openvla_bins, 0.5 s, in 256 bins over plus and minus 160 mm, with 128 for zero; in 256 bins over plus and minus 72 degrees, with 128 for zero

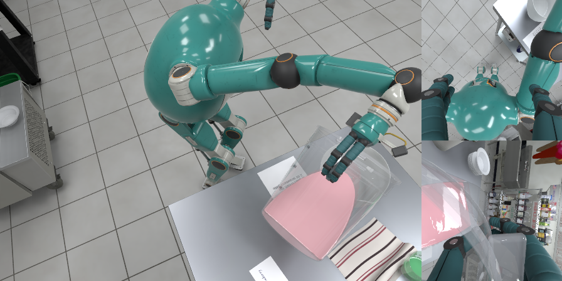R 260 70 698, -61 78 16, -47 -18 -87, 0, tips 0 -10 146, 12 3 145, -12 3 145. L 180 -371 897, 12 54 84, -37 80 -46, 126, tips 0 75 145, 12 -74 147, -12 -74 147. Camera 990, -12 -54 -84

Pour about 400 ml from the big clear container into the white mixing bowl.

128 128 128 128 128 128 0 128 128 128 128 128 128 128 129 129 128 128 128 128 128 128 255 128 128 128 128 128 128 128 128 128
